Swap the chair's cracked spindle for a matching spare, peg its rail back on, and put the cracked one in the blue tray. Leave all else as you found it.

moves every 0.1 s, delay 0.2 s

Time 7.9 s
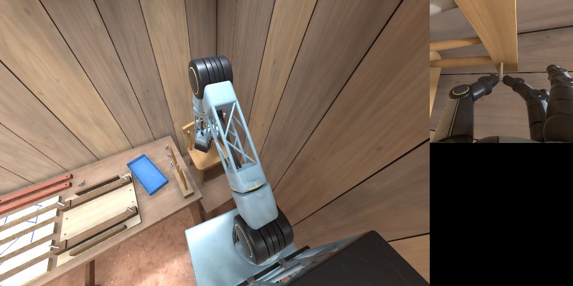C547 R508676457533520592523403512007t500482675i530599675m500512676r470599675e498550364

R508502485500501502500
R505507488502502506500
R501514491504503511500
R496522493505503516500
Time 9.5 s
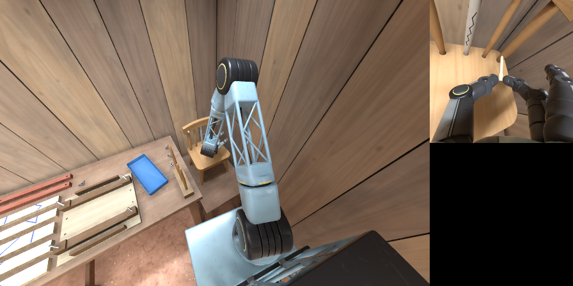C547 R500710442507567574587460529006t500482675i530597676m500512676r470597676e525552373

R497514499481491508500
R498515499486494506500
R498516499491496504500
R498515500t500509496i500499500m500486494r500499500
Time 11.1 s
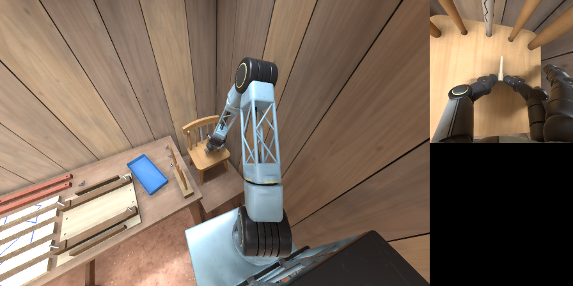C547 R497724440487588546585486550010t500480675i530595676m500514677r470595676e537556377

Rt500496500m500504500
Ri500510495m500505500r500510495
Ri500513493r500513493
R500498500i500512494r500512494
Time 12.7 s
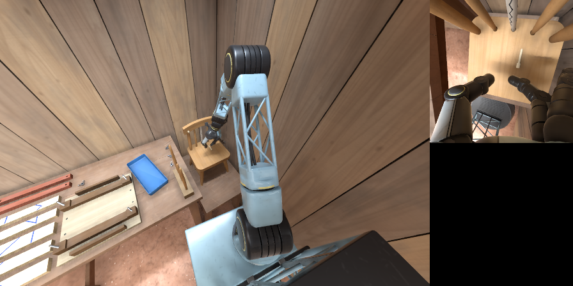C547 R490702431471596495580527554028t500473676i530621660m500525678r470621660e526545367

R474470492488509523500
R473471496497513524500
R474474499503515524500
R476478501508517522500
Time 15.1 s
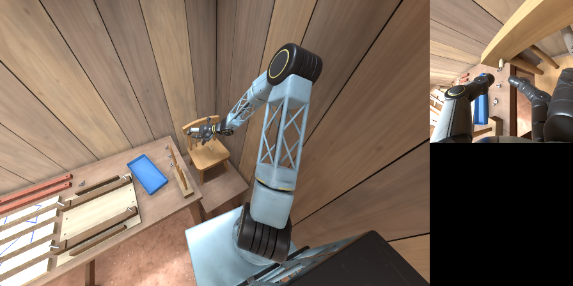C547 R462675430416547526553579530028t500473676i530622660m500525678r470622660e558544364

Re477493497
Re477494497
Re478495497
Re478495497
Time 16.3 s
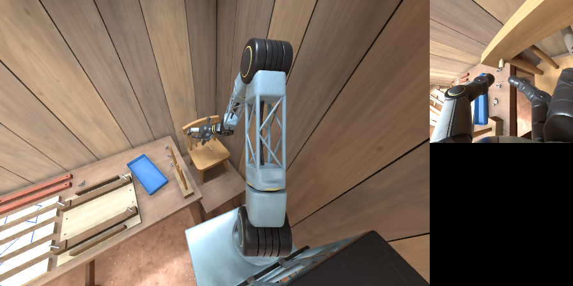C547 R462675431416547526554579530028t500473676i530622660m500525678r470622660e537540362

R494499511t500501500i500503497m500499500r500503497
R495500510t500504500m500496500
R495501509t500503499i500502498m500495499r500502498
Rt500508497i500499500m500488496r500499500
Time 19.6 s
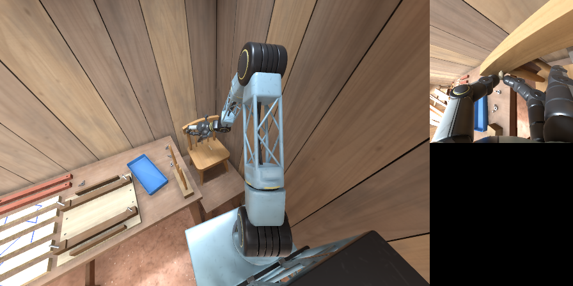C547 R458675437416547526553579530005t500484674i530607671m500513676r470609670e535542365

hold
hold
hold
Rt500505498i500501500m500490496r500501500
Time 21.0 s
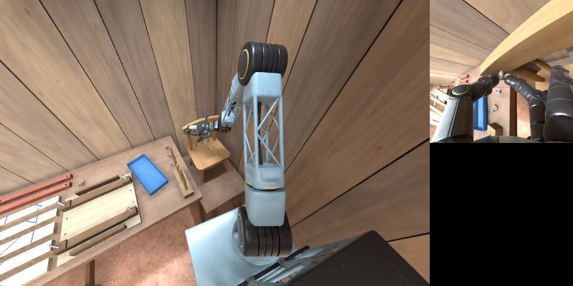C547 R458675437416547526553579530009t500484673i530607671m500517677r470607671e535542365

Rt500499501i500517487m500496499r500520485
Rt500504500i500511492m500488496r500514489
Rt500510497i500497502m500481491r500500499
Ri500491507m500485493r500494505
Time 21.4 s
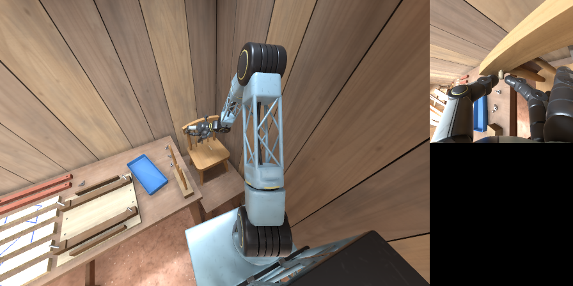C547 R458676437416547526553579530009t500483673i530621661m500515677r470618663e535543365

Rt500510497m500485494r500494504
Ri500492506r500497502
Ri500492505r500497502
Rt500510497i500492505m500484494r500494504
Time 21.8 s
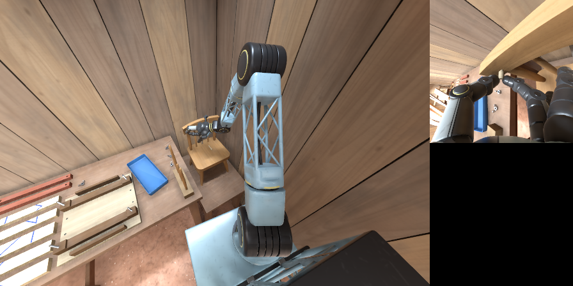C547 R457676436415547526553579531004t500485673i530613666m500512676r470611668e535543365

Rm500484493
Ri500494503r500496502
hold
Rt500510496i500495503m500483493r500499501
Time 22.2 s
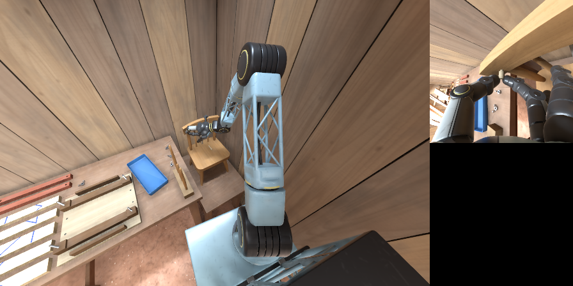C547 R457676436416547526553579530003t500486674i530605671m500512676r470605672e535543365

R500501499i500495503r500496502
R504501493i500495502r500497502
R507500488i500498501r500501499
R508500486t500509497i500499500r500500499
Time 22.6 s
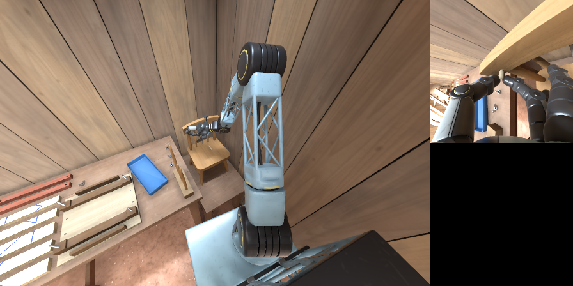C547 R458676436416547526553579530003t500486674i530600674m500512676r470604673e535543365

R509500485t500507498i500498501
R509500485t500495503i500520487m500506504r500516489
R498500503t500496502i500528481m500504502r500523484
Rt500502500i500521486m500495499r500516489
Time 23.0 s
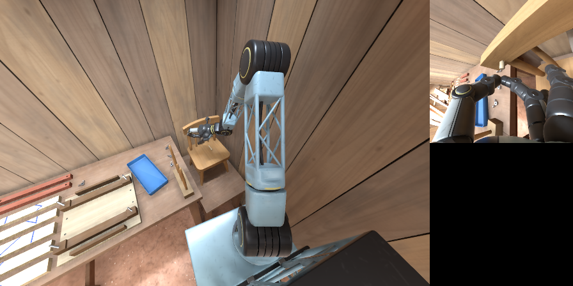C547 R461676430416547526553579530000t500488673i530597676m500507675r470602673e537540363

Rt500510496i500502499m500485493r500499500
Rt500512495i500492506m500482491r500492506
Rt500512495r500492506
R500500501499500501500t500496502i500509493m500508503r500509493
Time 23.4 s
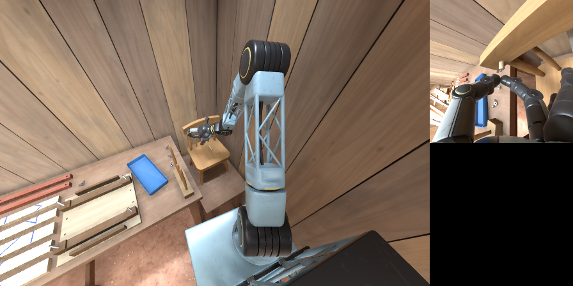C547 R460676431416547526553579530000t500488674i530618663m500506676r470617663e536541363

R501500501497500505500t500492502m500512503
R502501501494500511500t500488501m500515502
R502502502491500517500t500488501m500513501
R502503503488500521500t500492500
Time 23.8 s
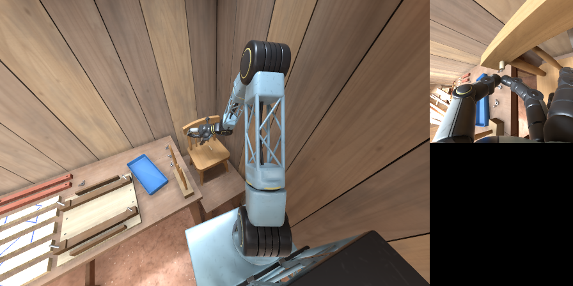C547 R460676432413544524549582528005t500484676i530623659m500513678r470623659e539544366

R502502503488500522500
R502502502489500520500
R501501501491499516500
R501501500494499511500
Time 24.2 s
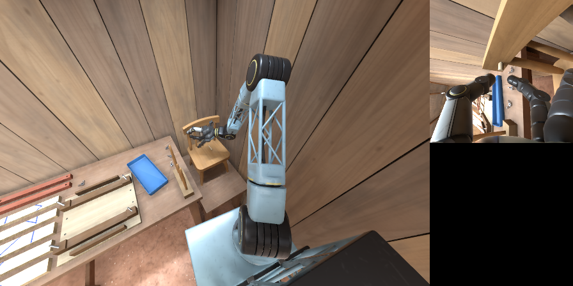C547 R461676432404521520524596513025t500475676i530625657m500523678r470624657e549558377

R500500501497500506500
R500500500
hold
hold
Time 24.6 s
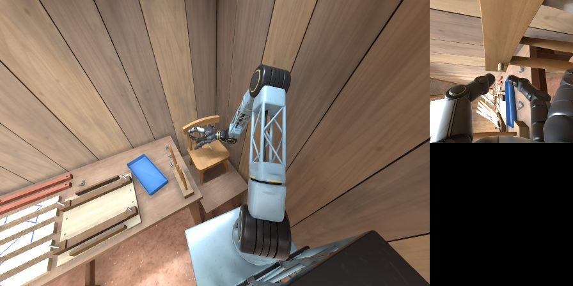C547 R461676433402509518510599506026t500475676i530625657m500524678r470624657e552564381

hold
hold
R497499504
R495498508
R494499508
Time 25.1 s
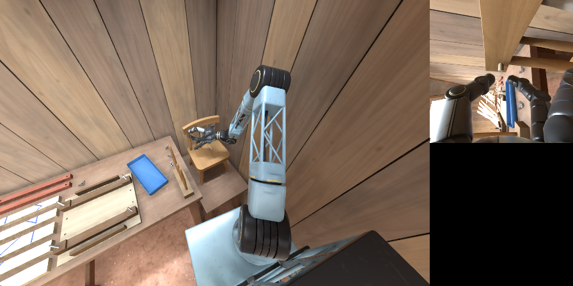C547 R461676433402509518510599506026t500475676i530625657m500524678r470624657e552564381

R496499507t500502500m500498500
R496500506t500501499m500498499
R496500506t500506498i500498501m500491497r500498501
Rt500502500i500500499m500497500r500500499
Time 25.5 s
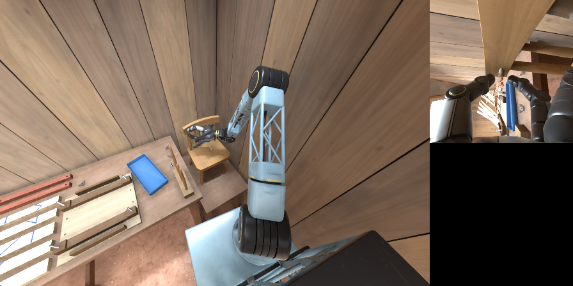C547 R459676436402509518510599506024t500475676i530625657m500523678r470624657e551565382

Rt500504499i500499500m500494498r500499501
Rt500507498i500494505m500490497r500494505
Rt500512496m500484493
Rt500513496i500492506m500484494r500492506
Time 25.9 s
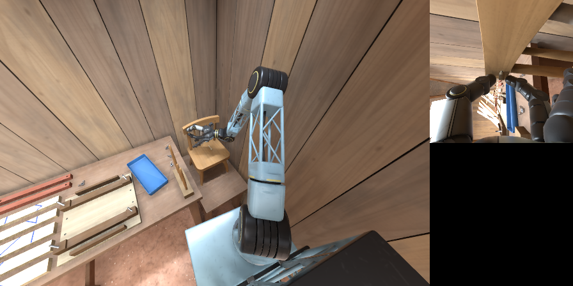C547 R458676437402509518510599506016t500477675i530623658m500517677r470624657e550565382

R499500502t500511497i500492506m500486495r500492506
Ri500492505m500486495r500492506
Rt500510497i500492505m500485494r500492505
Rt500511496i500492505m500484493r500492505
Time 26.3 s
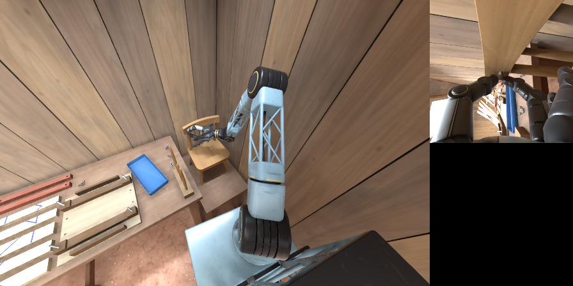C547 R458676437402509518510599506006t500482674i530614665m500512675r470614665e550565382

Ri500492505r500492505
Ri500492504r500492505
Ri500492504r500492504
Ri500493504
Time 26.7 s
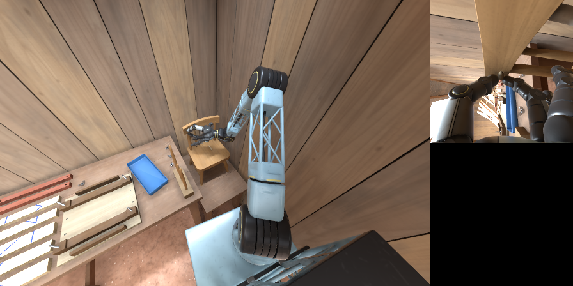C547 R458676437402509518510599506006t500483674i530604671m500512675r470604672e550565382

hold
R501500499i500496502r500496502
R502500496t500510497m500485494
R503500494t500506499i500497501m500491497
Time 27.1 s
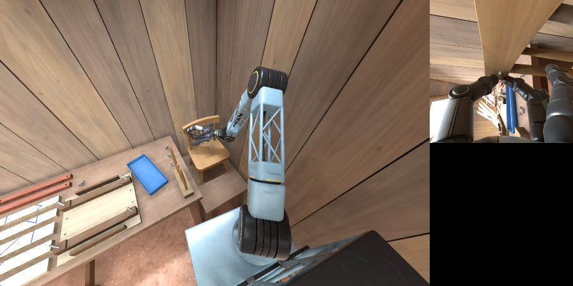C547 R458676437402509518510599506006t500483674i530597675m500512675r470597675e550565382

R504499494t500503500m500495499
R503500496t500503499
R501500498
Rt500505498i500501500m500492497
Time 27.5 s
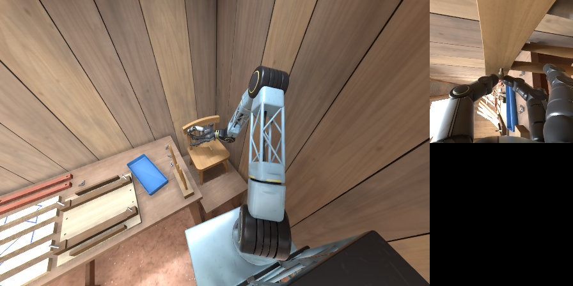C547 R460676435402509518510599506007t500482675i530594676m500513677r470594677e551564381

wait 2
Rt500503499m500495498
Rt500501500i500499500m500499500
Rt500499500m500501500
hold
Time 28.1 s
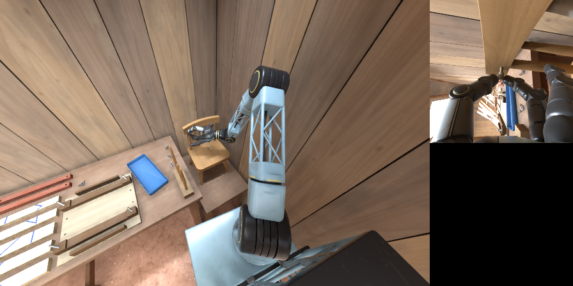C547 R460676435402509518510599506007t500482675i530595676m500513677r470594677e551564381

Rt500499500m500501500
Rt500498500m500501500
Rt500497500m500503500
Rm500502500
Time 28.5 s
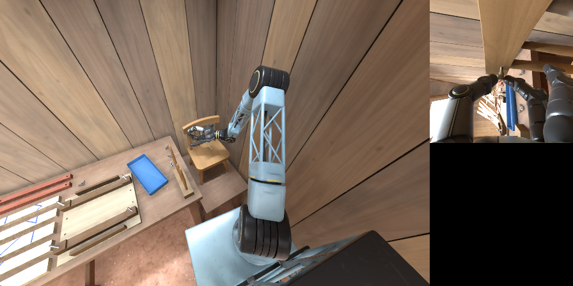C547 R460676435402509518510599506011t500481675i530594676m500515677r470594677e551564381

Ri500513494m500503500r500513493
Ri500517491m500503500r500519490
Rt500499500i500521488m500503501r500523486
R499500501i500518488m500503501r500515489
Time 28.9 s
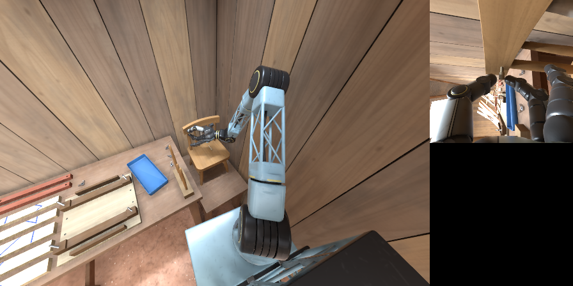C547 R460676435402509518510599506016t500478675i530603672m500518677r470604672e551564381

R499500502i500514490r500511491
R498500503i500509493r500509492
R498500503
Ri500502498r500505496
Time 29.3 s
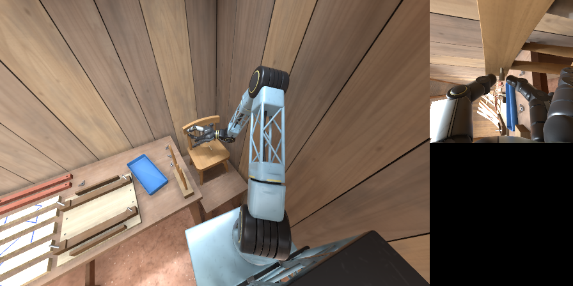C547 R459676436402509518510599506019t500478675i530622659m500520678r470619662e551565381

Rr500505496
Rr500503497
hold
Rt500503499i500502498m500494498r500499500
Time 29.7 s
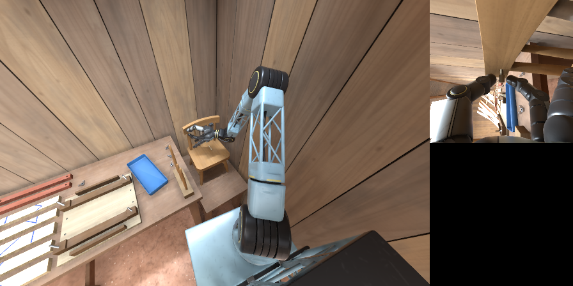C547 R459676436402509518510599506020t500477675i530622659m500521678r470624658e551565382

Rt500501500i500503497m500498500r500502498
Rt500501500m500497499
Rt500506498i500501499m500491497r500502498
Rt500500501i500504497m500500501r500504496
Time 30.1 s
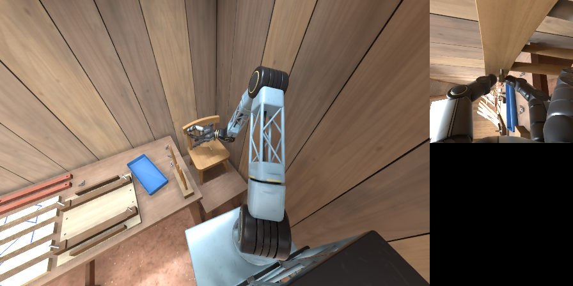C547 R459676436402509518510599506016t500479675i530621660m500518677r470620661e551565382

Rt500502500i500503497m500498500
Rt500506498i500500499m500492497r500502499
Rt500500501i500498501m500503501r500503498
Ri500502498m500503501r500505495
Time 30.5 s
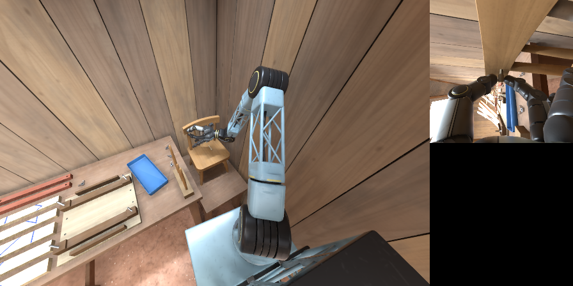C547 R459676436402509518510599506011t500480675i530623659m500515677r470619662e551565382

Rt500503499i500501500m500495499r500503498
Rt500510496i500496504m500484494r500498502
Rt500514494i500492506m500479491r500494505
Ri500492506m500482492r500492506
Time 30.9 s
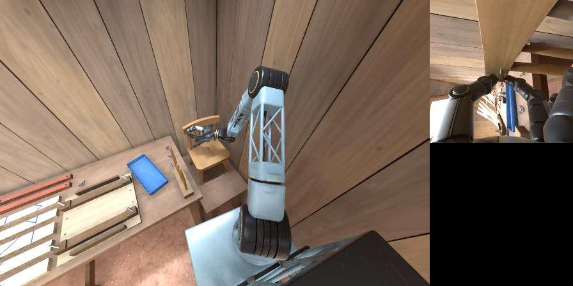C547 R459676436402509518510599506008t500482675i530622659m500513677r470621660e551565382

Ri500492506m500482492r500492506
Ri500492505r500493505
Ri500492505r500492505
Ri500492505r500492505
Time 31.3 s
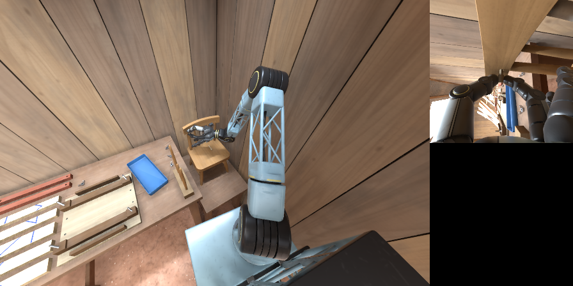C547 R459676436402509518510599506006t500483675i530613666m500513677r470613666e551565382

Ri500492505r500493504
R502499495i500492505r500493504
R505500489i500492504r500494503e500495497
R508500485
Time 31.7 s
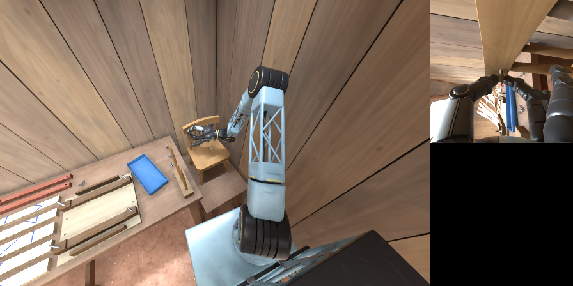C547 R459676436402509518510599506006t500483675i530602673m500513677r470604672e551565381

R509500485r500496502
R509499485i500497501r500496502
R509499485
R509501487500498496500
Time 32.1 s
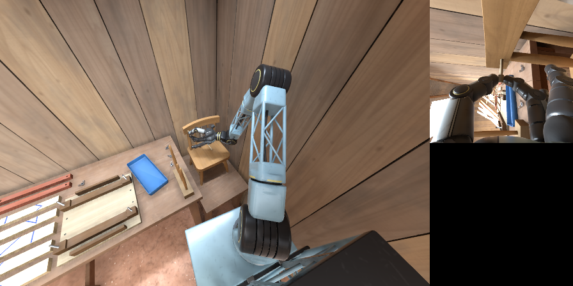C547 R462676430402509518510599506006t500483675i530597675m500513677r470599675e552563380

R509503491500496492500
R508506493499494487500
R508508496498492482500
R508509497498490478500
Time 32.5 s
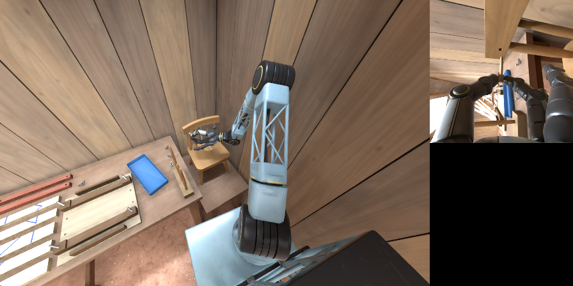C547 R466678425403520514521598506006t500483675i530595676m500513677r470596676e551557376

R509510498499490476500
R509511499500491474500
R508512499501491473500
R507512499503492472500
